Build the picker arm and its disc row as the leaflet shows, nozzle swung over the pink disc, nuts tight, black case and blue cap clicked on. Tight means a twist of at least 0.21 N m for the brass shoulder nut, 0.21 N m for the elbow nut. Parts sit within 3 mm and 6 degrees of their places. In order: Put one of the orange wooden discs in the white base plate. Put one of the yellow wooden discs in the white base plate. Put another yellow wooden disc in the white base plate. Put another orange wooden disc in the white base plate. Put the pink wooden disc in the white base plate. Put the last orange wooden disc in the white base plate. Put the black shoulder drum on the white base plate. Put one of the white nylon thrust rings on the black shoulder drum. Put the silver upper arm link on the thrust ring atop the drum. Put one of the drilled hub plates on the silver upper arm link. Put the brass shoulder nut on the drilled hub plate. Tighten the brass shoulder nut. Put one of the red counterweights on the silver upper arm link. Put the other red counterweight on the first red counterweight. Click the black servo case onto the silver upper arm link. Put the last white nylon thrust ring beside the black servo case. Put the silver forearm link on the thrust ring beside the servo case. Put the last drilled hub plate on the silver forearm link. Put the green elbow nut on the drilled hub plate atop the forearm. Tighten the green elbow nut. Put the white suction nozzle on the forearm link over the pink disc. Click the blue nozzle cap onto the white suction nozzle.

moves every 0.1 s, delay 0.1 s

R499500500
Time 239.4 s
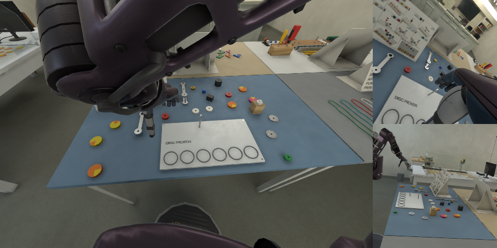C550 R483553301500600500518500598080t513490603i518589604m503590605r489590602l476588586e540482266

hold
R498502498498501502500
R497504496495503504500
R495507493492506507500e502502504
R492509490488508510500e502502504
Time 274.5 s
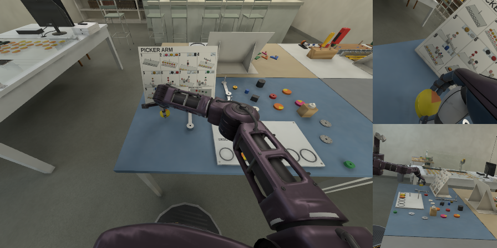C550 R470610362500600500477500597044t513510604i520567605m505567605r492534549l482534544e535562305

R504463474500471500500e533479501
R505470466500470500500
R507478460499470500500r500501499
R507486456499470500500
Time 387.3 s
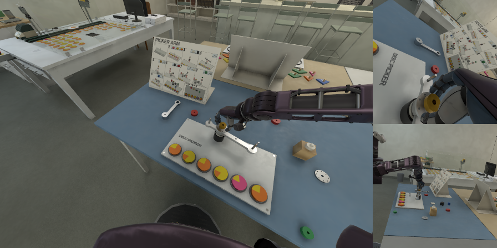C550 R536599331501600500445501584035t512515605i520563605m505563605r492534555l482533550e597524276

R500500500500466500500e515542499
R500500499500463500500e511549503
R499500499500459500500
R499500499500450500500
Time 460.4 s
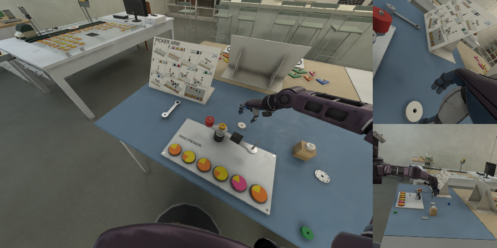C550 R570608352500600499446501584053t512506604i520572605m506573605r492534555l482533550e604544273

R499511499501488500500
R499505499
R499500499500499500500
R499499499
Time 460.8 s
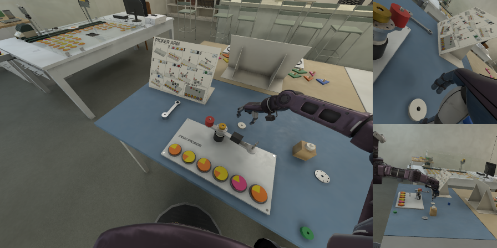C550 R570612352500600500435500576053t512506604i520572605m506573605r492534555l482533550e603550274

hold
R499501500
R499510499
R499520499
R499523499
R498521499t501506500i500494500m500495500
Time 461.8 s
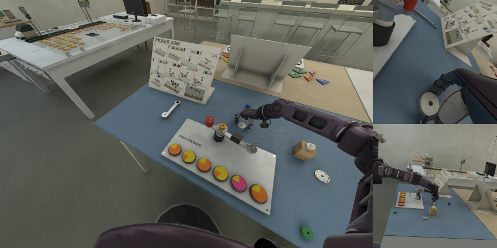C550 R570623352500600500435500576043t513511604i520567605m506568605r492534555l482533550e602556276

R499501499t500504500i500495500m500495500
Rt500504500i500495500m500495500
Rt500504500i500495500m500495500
Rt500499500i500501500m500495500
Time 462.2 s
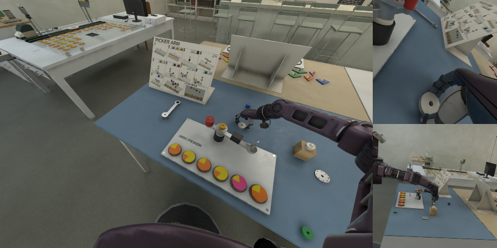C550 R570623352500600500435500576035t513514604i520562605m506562605r492534555l482533550e602555276

Rm500495500
Rt500507499i499497499m500498499
R500498499t501516498i499492499m500496499r500500498l500500498
R500495499t501522495i499490498m499493497
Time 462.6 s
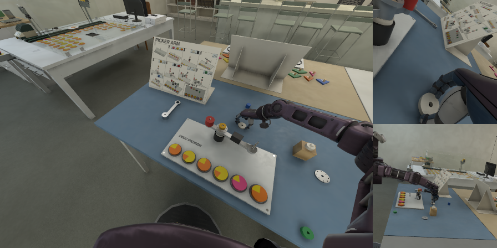C550 R570623352500600500435500576034t513514604i520560605m506560605r492534555l482533550e602555276

R499489500t501519496r500500497l501500498
R498485499t501519496i499490498m500490497l501501498
R498488499t501518496m500490497r500500498
R499494499r500500498l500500498
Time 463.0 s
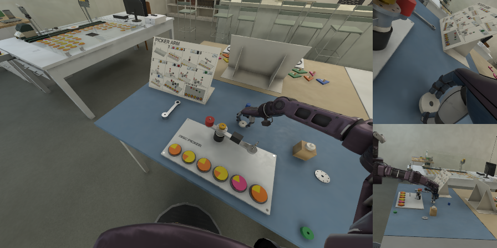C550 R570619352500600500435500576031t513516604i520560605m505560605r492534552l483533547e602553275

hold
Rr500500498l500500498
hold
R499492499500498500500r500500498l500501498
R498479499500493500500
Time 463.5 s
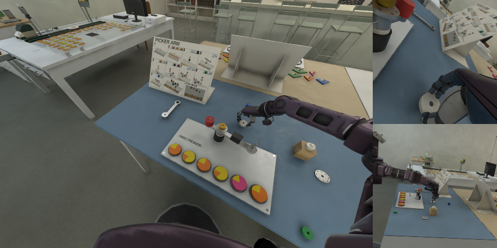C550 R570618352500600500435500576031t513516604i521559605m505560605r492534550l482534545e602553275

R498463497500487500500
R498451494500480500500r500501499l500501499
R497445488500476500500e501482498
R496445481500474500500e501478498
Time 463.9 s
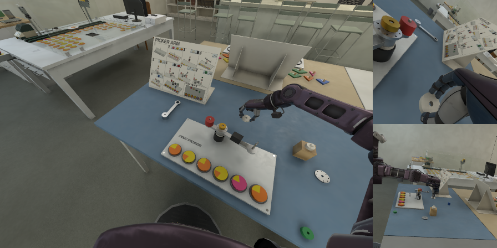C550 R570605351500600500423500564031t513516604i521559605m505560605r492534548l482535543e603549274

R494451471500474500500
R492461459499473500500i498490498r499501499
R490474449499473500500
R490489444499474499500
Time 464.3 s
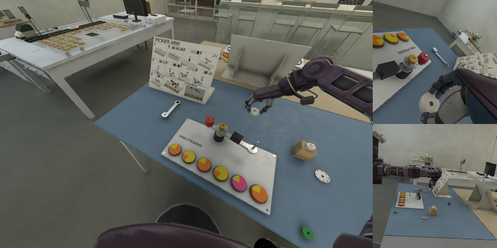C550 R568586340500600501405500532031t513516604i520559605m505560605r492535548l482535543e605542270

R490499443499474500500e514500472
R490504446499473500500e510494477
R491508456499476500500e507491481
R493512469499482500500e504496489
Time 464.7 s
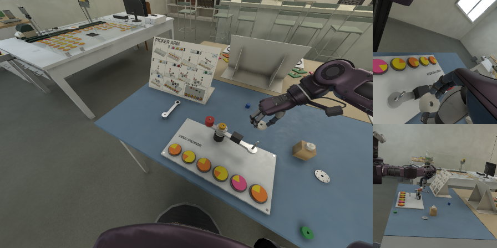C550 R565584318500600501400500496031t513516604i520559605m505560605r491536547l482535543e611541260

R495511481499489500500
R498507491
hold
hold
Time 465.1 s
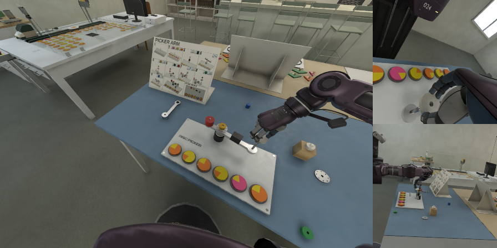C550 R563588309500600501402501478031t513516604i520559605m505560605r491536547l482535543e612540257

hold
R499504500499500501500
R499508500498500501500
R499509500
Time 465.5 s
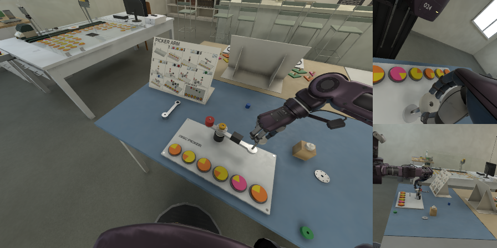C550 R564588309500600500402500478031t513516604i520559605m505560605r491536547l482535543e612541257

R498508499
R499508499
R499509499
R499510500
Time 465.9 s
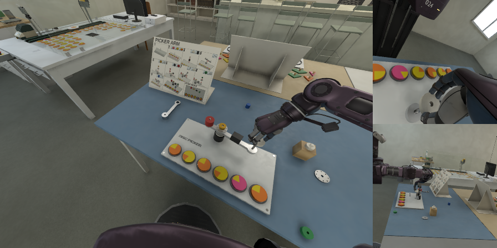C550 R563592309500600498402499478031t513516604i520559605m505560605r491536547l482535543e612542258

R499511500
R499508500
R499505499
R499503499
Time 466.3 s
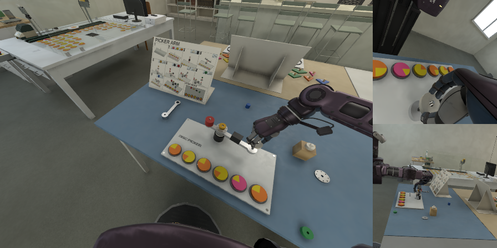C550 R563596309499600498402499478031t513516604i520559605m505560605r491536547l482535543e612544258

R499503500
hold
hold
hold
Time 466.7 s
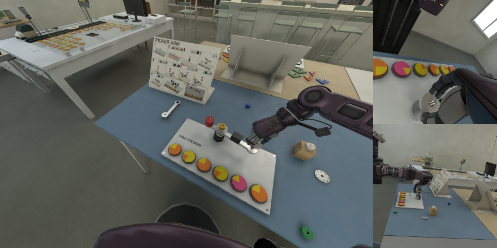C550 R564598309499600498402499478031t513516604i520560605m505560605r491536547l482535543e612545258

R499503499
R499508499
R499513500
R499516500
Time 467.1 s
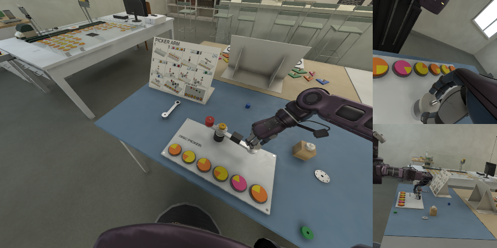C550 R564600309500600499402499478031t513516604i520559605m505560605r491536547l482535543e612545259

R498513500
R499509499t500514497i499492498m500493498
R499504500t500505499i500497499m500498499
R499502500t500499500i500501500m500501500
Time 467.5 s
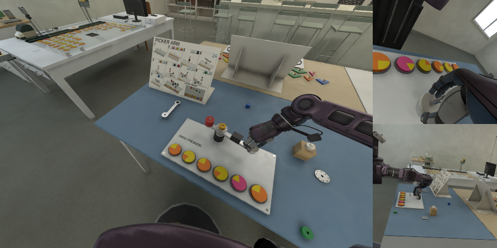C550 R563605309499600498402499478031t513516604i520559605m505560605r491536547l482535543e612547259

R499501500t500497500i500504500m500503500
Rt500496500i500505500m500505500e500495499
Rt500493500i500510500m500509500r500500503l500498502
Rt500496500i500507500m500507500r500499503l501498503
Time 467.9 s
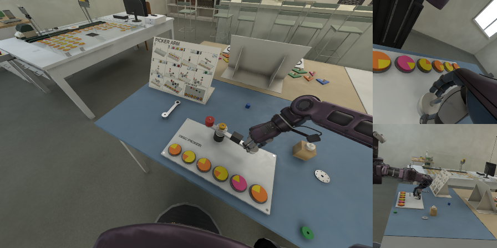C550 R564605309500600499402499478040t512512604i520564605m505564605r491536547l482535543e611547259

Rr500500504l500498505
R499495499r500500503
R499483499r500500503l500499502
R496470499500499500500i500501500m500501500l501500501
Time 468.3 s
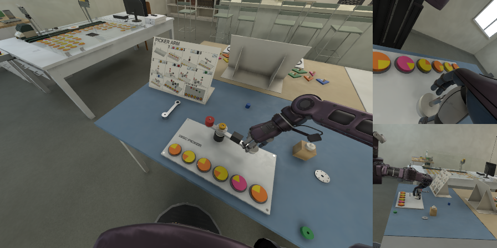C550 R564604309500600498402499478049t512508604i520570605m505570605r491535552l482533548e611546259

R487462499500496500500r500500502l501500501
R475463499500492499500l501500501
R461472498500486499500l500500501
R452484497500481500500r500499501l500500501e482488532
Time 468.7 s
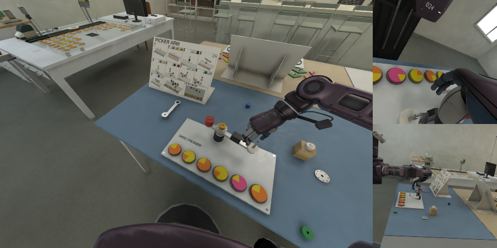C550 R557590309500600499404500471049t512508604i520571605m505570605r491535554l482532549e610541261

R448492496500479500500e478490536
R447496496500479500500e474493538
R447499496500480501500e470494538
R446501496500480501500r500500501
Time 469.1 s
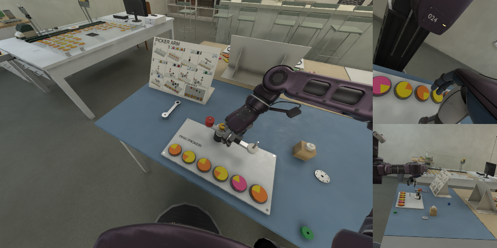C550 R536587307501600499417500444049t512508604i520571605m505570605r491534555l482532550e601537275

R447504496500480501500e461493537
R449508496501479500500e457493535
R456512496501479500500e458499531
R464516497500481501500e463506525
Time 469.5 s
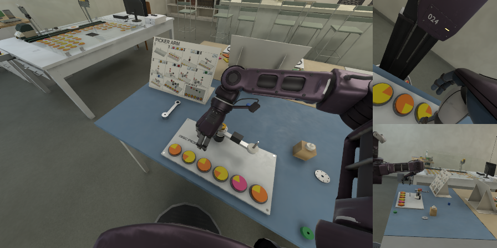C550 R516589305501600500437500422049t512508604i520571605m505570605r491534556l482532550e585534290

R478519498500486501500e474505516
R489518498500491501500e483501509
R495510499501495500500
hold
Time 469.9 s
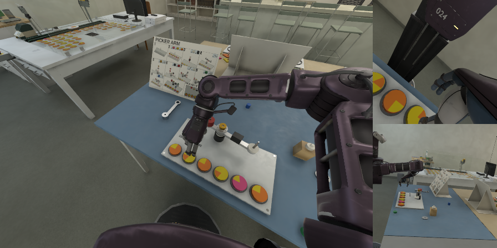C550 R508596305500600499452499412049t512508604i520571605m505570605r491534556l482532550e573536298

hold
hold
B501501500
B506505500
B515513500
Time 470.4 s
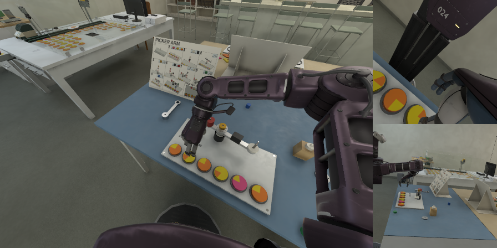C550 R507596305500600500453500412049t512508604i520571605m505570605r491534556l482532550e572535298

B524521500
B532529500
B539535500
B545540499
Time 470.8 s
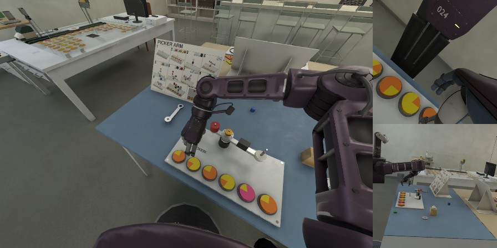C550 R507596305500600500453500412049t512508604i520571605m505570605r491534556l482532550e571535299

B548542499
B550544500
B548543500
B547542500
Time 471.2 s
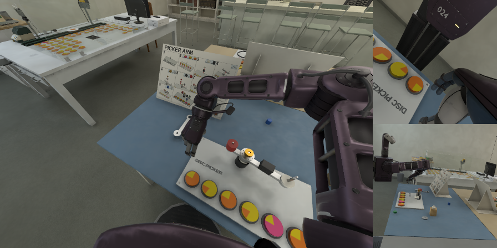C550 R507596305500600500453500412049t512508604i520571605m505570605r491534556l482532550e572535298

B543539500
B538534500
B530527500
B522519500
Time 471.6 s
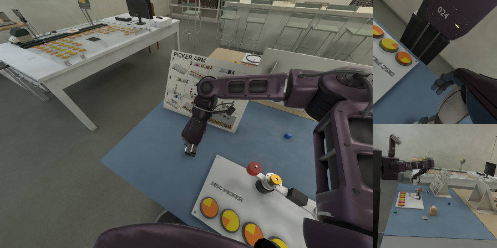C550 R508596304500600500453500412049t512508604i520571605m505570605r491534556l482532550e573535298

B513511500
hold
hold
hold
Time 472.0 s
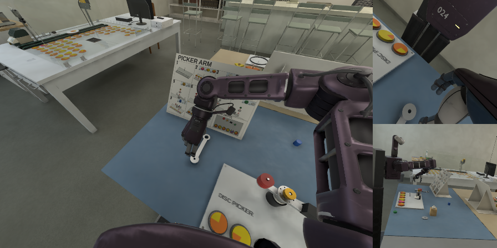C550 R508596304501600500453500412049t512508604i520571605m505570605r491534556l482532550e573535297

hold
hold
hold
hold
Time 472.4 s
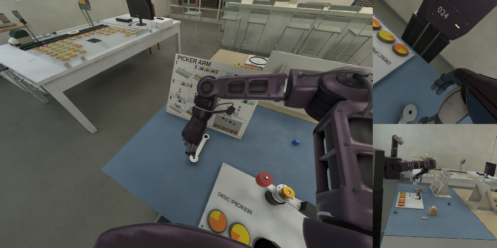C550 R508596305500600500453500412049t512508604i520571605m505570605r491534556l482532550e572535298

hold
R498506498
R496514498
R496521498
R498524499
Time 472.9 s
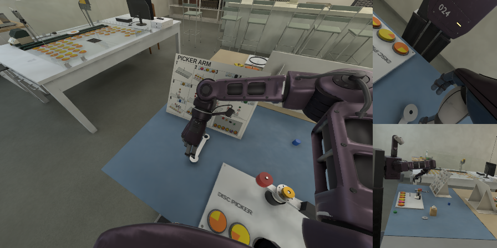C550 R507598305500600500453500412049t512508604i520571605m505570605r491534556l482532550e572537299

R499523499e497512503
R499518499e498509502
R499510499e499505501
Re500501500
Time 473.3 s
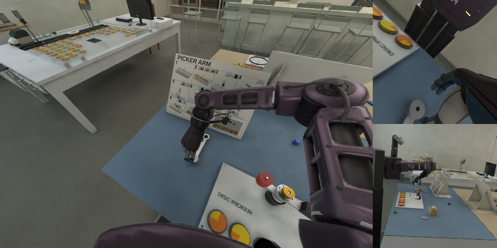C550 R507608304500600500453500412049t512508604i520571605m505570605r491534556l482532550e571542300

hold
hold
hold
R499510499
